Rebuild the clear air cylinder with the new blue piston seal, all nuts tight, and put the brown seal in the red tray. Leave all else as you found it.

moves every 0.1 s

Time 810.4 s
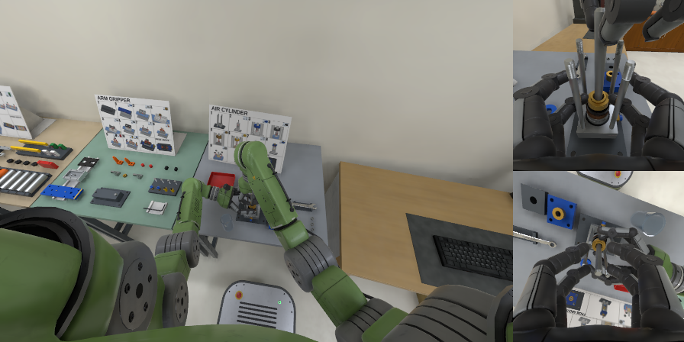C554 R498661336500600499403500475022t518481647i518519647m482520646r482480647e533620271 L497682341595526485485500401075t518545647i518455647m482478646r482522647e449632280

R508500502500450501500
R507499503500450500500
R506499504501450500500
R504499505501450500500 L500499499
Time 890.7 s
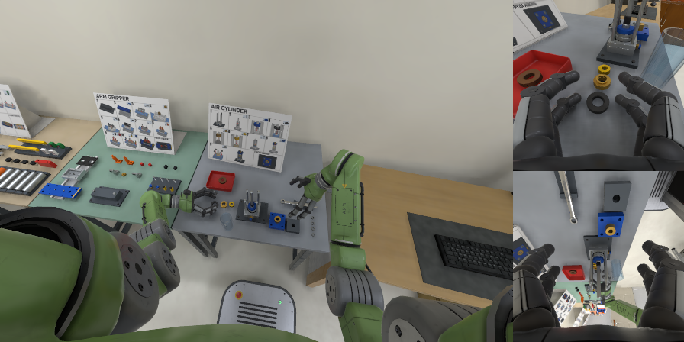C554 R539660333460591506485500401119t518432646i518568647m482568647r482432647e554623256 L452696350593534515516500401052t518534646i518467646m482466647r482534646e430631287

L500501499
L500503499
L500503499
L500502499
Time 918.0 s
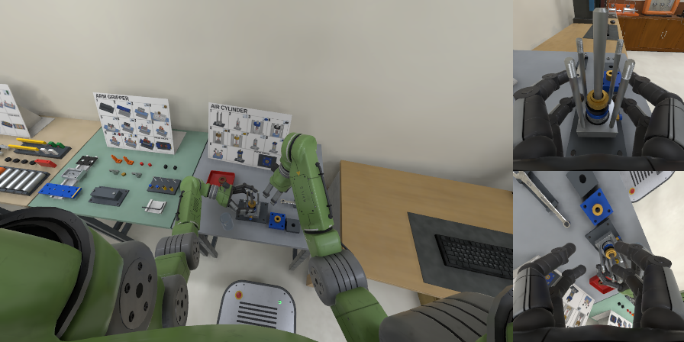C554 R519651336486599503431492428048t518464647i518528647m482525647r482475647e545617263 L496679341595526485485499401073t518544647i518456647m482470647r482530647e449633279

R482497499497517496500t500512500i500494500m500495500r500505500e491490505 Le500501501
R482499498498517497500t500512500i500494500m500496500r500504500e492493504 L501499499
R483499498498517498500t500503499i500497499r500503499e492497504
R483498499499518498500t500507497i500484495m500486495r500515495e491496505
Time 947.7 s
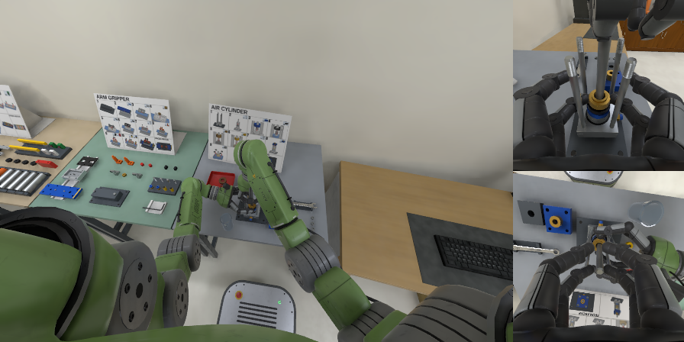C554 R497660336500600500400500501009t518488646i518512646m482514646r482485646e533617270 L497680341595526485485500401073t518544647i518456647m482480646r482524647e449635279

Rt500506497i500491496m500491496r500509496
Rt500514493i500479489m500479489r500520490
Rt500518490i500474484m500473484r500527485
Rt500514492i500479487m500478487r500522487
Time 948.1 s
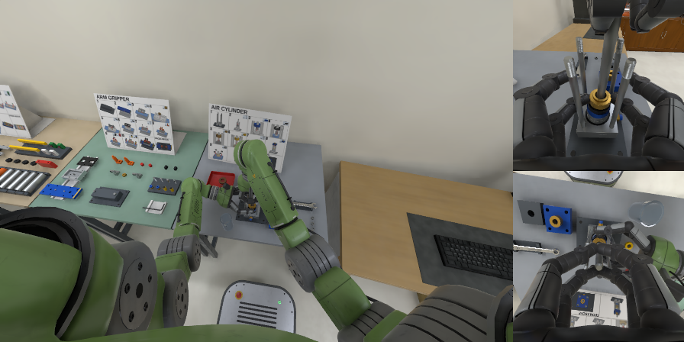C554 R497660336500600500400500501000t518494644i518504643m482506643r482495643e533617270 L497680341595526485485500401073t518544647i518456647m482481646r482525647e449636279

Rt500515492i500479488m500479488r500520489
Rt500496503i500506504m500505504r500494504
R503500499500490500500t500501500i500498500m500497500r500502500
R505500499500471500500t500509496i500486493m500486494r500513494
R507499500500456500500t500497501i500504502m500503502r500496502
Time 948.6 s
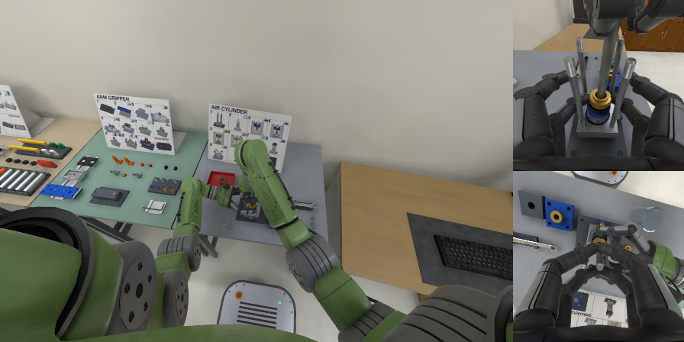C554 R498660336499600500400499491000t518493645i518506645m482507645r482494644e533617270 L497680341595526485485500401073t518544647i518456647m482481646r482525647e449636279

R508499501501451500500
R508499502501450500500
R507500503500450500500i500503501m500503501
R506500504500450499500m500503501
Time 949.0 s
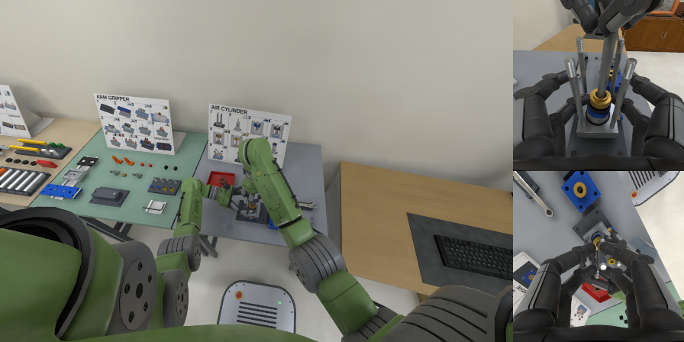C554 R500659338499600500436499423004t518489646i518510647m482508646r482490647e535613270 L497680341595526485485499401073t518544647i518456647m482482646r482525648e449636279

R505500505500450499500m500504501 L499500499
R504500505500450500500
R504500505500450500500m500505501
R503500505501450500500
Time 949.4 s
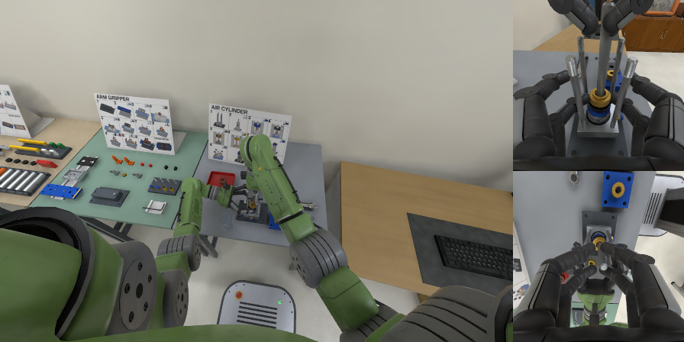C554 R501660340500600499494499400005t518489646i518510647m482508646r482489647e535609272 L497681341596526485485500401073t518544647i518456647m482481646r482525647e449635279

R502500506501450500500m500506502
R501499506501450500500m500507502
R499499506501450500500 Lm500498500r500496499
R497499505501450500500m500504501 Lm500498501r500495499
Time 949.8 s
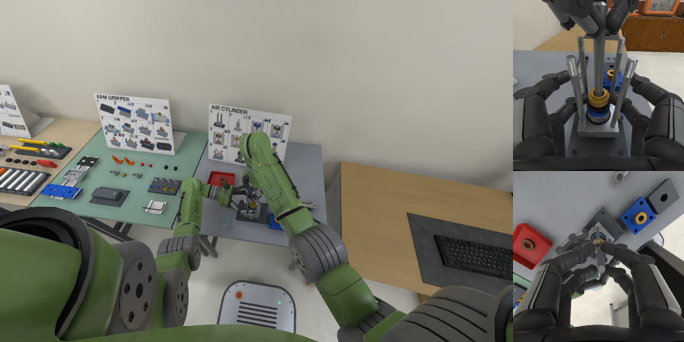C554 R501660343500600500561500421005t518489646i518510647m482513647r482489647e534606274 L497681341595526485485500401073t518544647i518456647m482479646r482523647e449635279

R494499503501450500500 Lr500494498
R494498502500461500500m500499500 Lr500493498
R497499500500480500500m500496499 Lm500504500r500493498
Lm500507498
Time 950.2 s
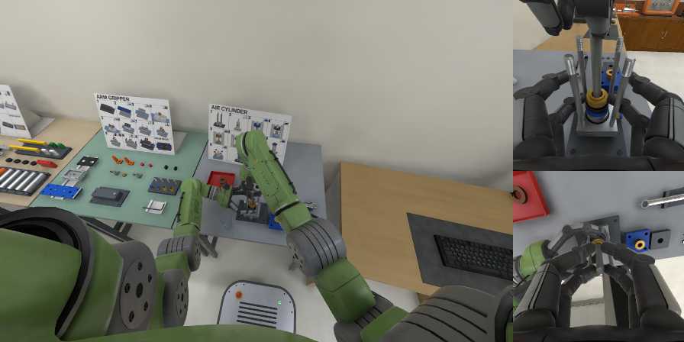C554 R499660345500600500596500471005t518489646i518510647m482514647r482489647e532603276 L496681341595526485485499401073t518544647i518456647m482476648r482520646e449636279

Rm500496499
R502499499
Rm500497499r500501500 Lm500503499r500501500
Rt500497500i500503499m500500499r500498499 Lm500505498r500502501
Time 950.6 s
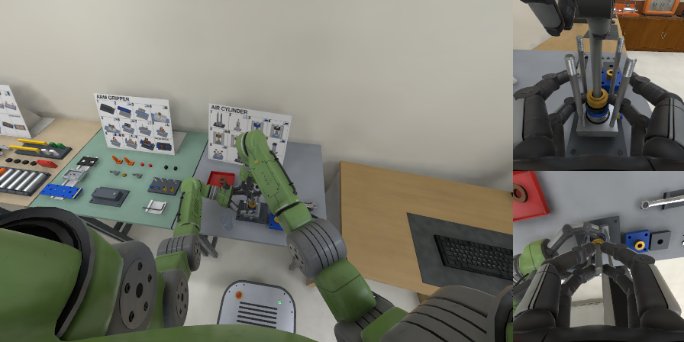C554 R499660345500600500596500471005t518489646i518510647m482512647r482489647e532603275 L496681341595526485485499401073t518544647i518456647m482477647r482521646e449635279

Rt500492500i500509499m500507499r500491499 Lm500507498
Rt500492500i500509500m500509499r500490499 Lm500509497
Rm500508500r500493500 Lm500509497r500498500
Rm500503500r500498500 Lm500508498r500495499
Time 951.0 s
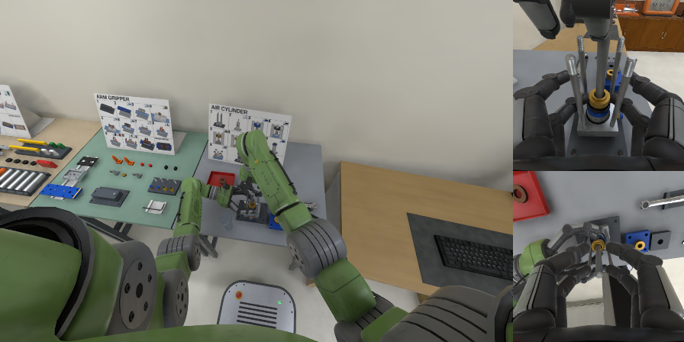C554 R499660345500600500596500471021t518481647i518519646m482519646r482480646e533603275 L496681341595526485485499401073t518544647i518456647m482480646r482525648e449635279

hold
R501499499500503500500
R504500497500519500500
R506500496500537500500r500500501e503499497 Le500501501
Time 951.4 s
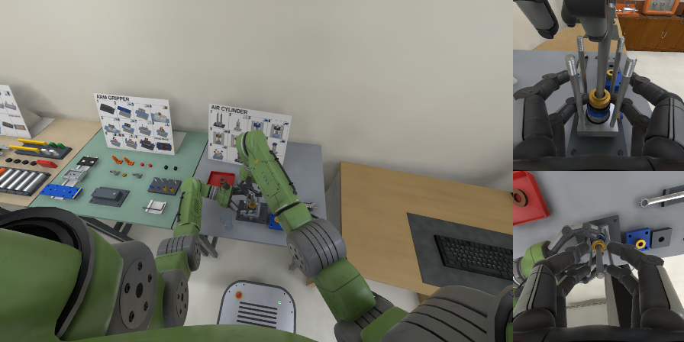C554 R499660345500600500594500467023t518481647i518519647m482520646r482480646e533604275 L496681341595526485485500401073t518544647i518456647m482480646r482524648e449635279

R507500494500548500500m500500501
R506499493500550500500
R505499492500550500500
R504499492500550500500
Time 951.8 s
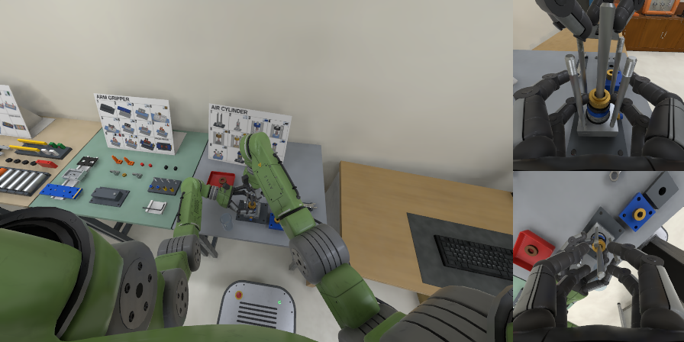C554 R501660342500600500546500411023t518481647i518519647m482520647r482480647e534606273 L496681341595526485485499401073t518544647i518456647m482480646r482524648e449636279

R503499492500550500500
R502501491500550500500
R500500491500549500500
R499500491499549500500
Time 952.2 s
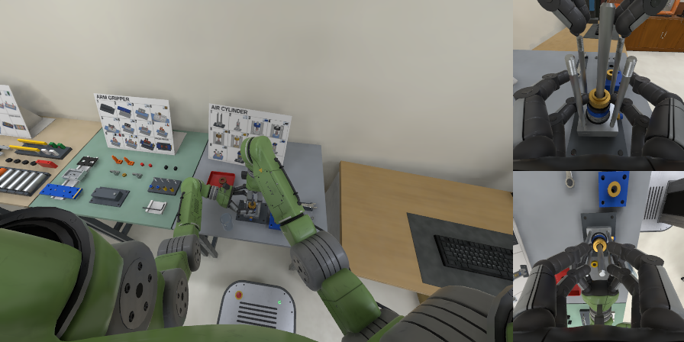C554 R502660339500600500476500403023t518481647i518519647m482520647r482480647e535611270 L496681341595526485485500401073t518544647i518456647m482480646r482524648e449636279

R497499492499550500500
R496499493500550500500
R496499494500550500500
R495499494500550500500
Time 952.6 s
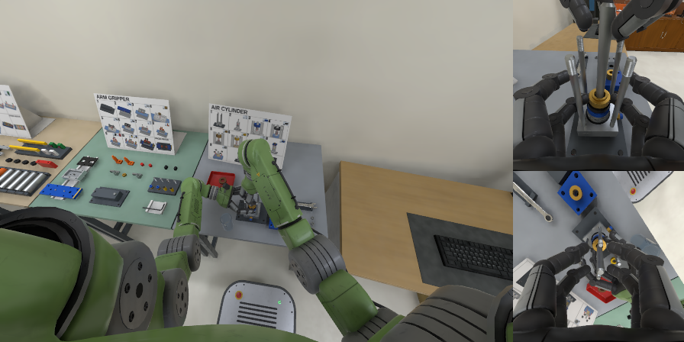C554 R500660337500600500424500435023t518481647i518519647m482520647r482480647e534615269 L496681341595526485485500401073t518544647i518456647m482480646r482524648e449636279

R494499496500550500500
R494500497500546500500
R496500498500530500500
hold
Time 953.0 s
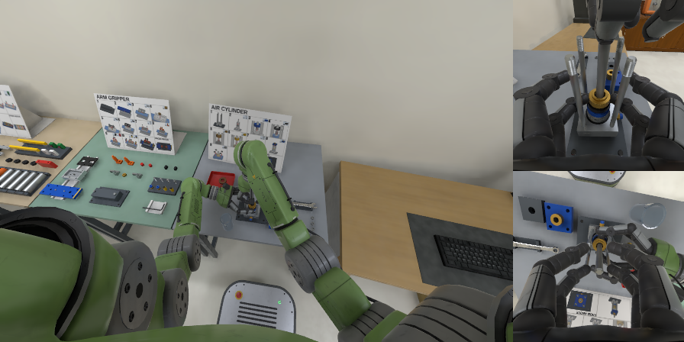C554 R497660336500600500400500500023t518481647i518519647m482520647r482480647e533618270 L496681341595526485485500401073t518544647i518456647m482480646r482524648e449636279

hold
hold
Lm500489500r500506500
Lm500490500r500509500
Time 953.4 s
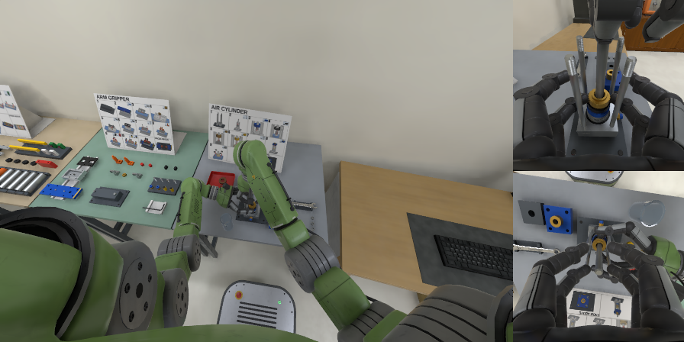C554 R497660336500600500400500501023t518481647i518519647m482520647r482480647e533618270 L496681341595526485485499401073t518544647i518456647m482476646r482526648e449636279

Lm500490499r500512500
Lm500494500r500503500
R501499499 Lm500498500r500498499
Lm500501501
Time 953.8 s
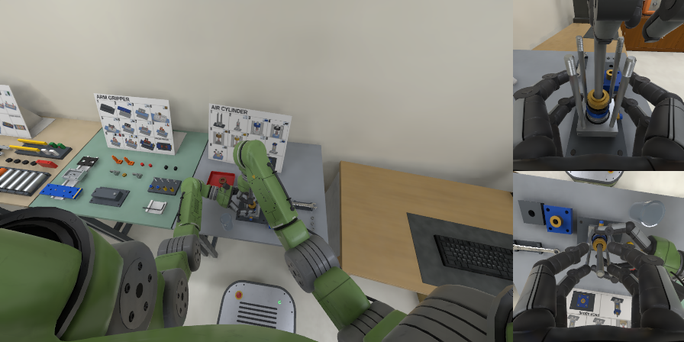C554 R497660336500600500400500501023t518481647i518519647m482520647r482480647e533618270 L496681341595526485485499401073t518544647i518456647m482469646r482531647e449636279

hold
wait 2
R500499498
R499499498500500501500
hold
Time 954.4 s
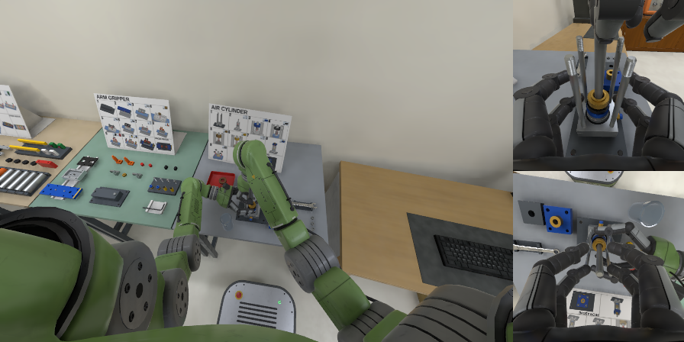C554 R497660336500600500400500501023t518481647i518519647m482520647r482480647e533618270 L496681341595526485485499401073t518544647i518456647m482471647r482530647e449636279

hold
hold
Lm500508500r500491500
hold
hold
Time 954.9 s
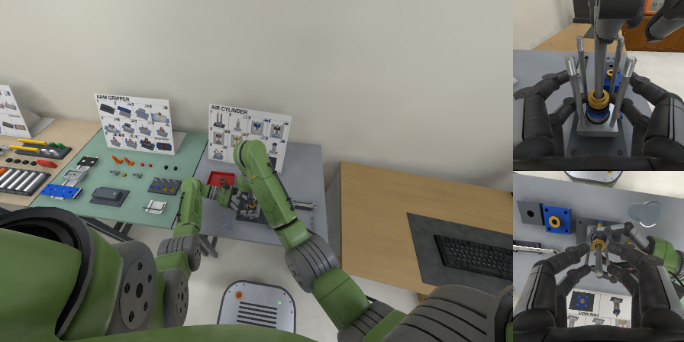C554 R497660336499600500400499501023t518481647i518519647m482520647r482480647e533618270 L496681341595526485485499401073t518544647i518456647m482477647r482524647e449636279

hold
Lm500502500r500496499
Lm500504500r500494499
Lm500505499r500493498
Lm500506499r500492498
Lm500507498r500491497
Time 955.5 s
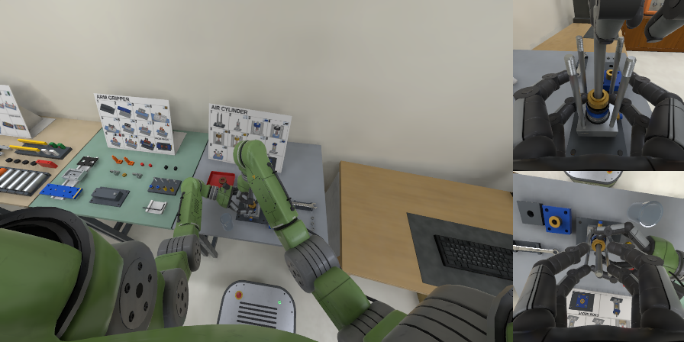C554 R497660336499600500400499501023t518481647i518519647m482520647r482480647e533618270 L496681341595526485485499401073t518544647i518456647m482478647r482522647e449636279

Lm500508497
hold
hold
Rt500505500i500495500m500494500r500506500
hold
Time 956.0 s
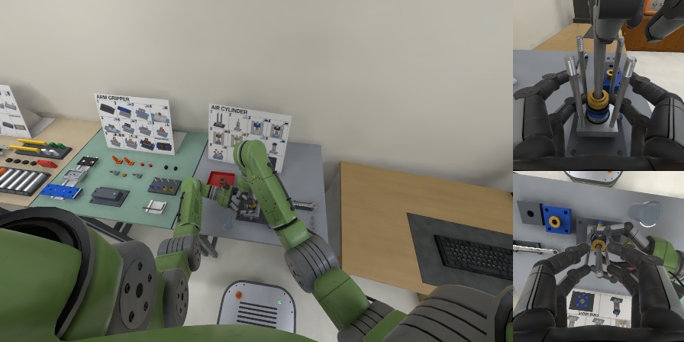C554 R497660336499600500400499501021t518482647i518519647m482519647r482481647e533618270 L496681341595526485485499401073t518544647i518456647m482478647r482522647e449636279

Rt500505500i500495500m500494500r500506500
Rt500505500i500495500m500494499r500506499
Rt500503499i500496499m500495498r500505498
Rt500512495i500482492m500482492r500518492
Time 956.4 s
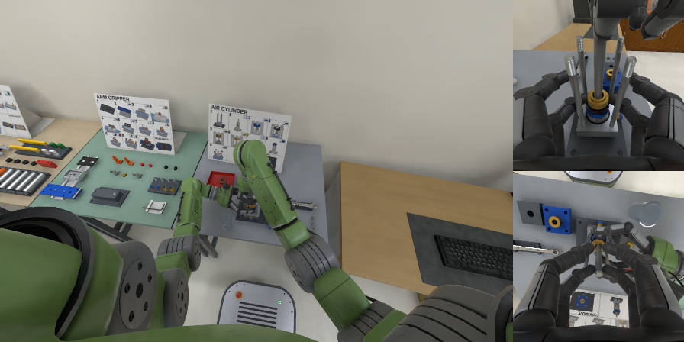C554 R497660336499600500400499501010t518488646i518513647m482513647r482487647e533618270 L496681341595526485485499401073t518544647i518456647m482478647r482522647e449636279

Rt500520489i500470483m500468482r500531482
Rt500524485i500466476m500461473r500539474
Rt500520488i500472481m500463476r500536476
Rt500518489i500474483m500465477r500535477
Ri500475484m500466478r500534478
hold
Rt500517490r500534479
hold
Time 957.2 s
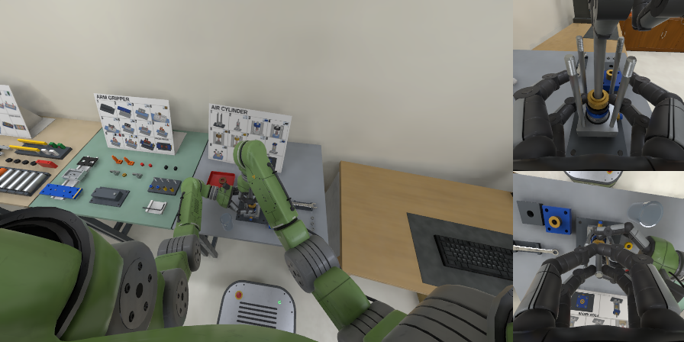C554 R497660336499600500400499501000t518494643i518504642m482511646r482490646e533618270 L496681341595526485485499401073t518544647i518456647m482478647r482522647e449636279

R502498499500490500500r500534478
R505499500500471500500
R508499501500456500500
R509499502501451500500
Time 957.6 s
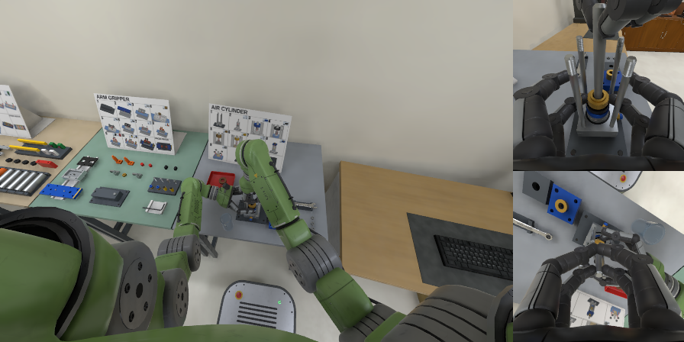C554 R498660336500600499406499466000t518494643i518504642m482511646r482490646e534616270 L496681341595526485485499401073t518544647i518456647m482478646r482522647e449636279

R508499503501450500500t500518489
R506498504501450500500
R505498505500450500500m500465478
R504499505500450500500
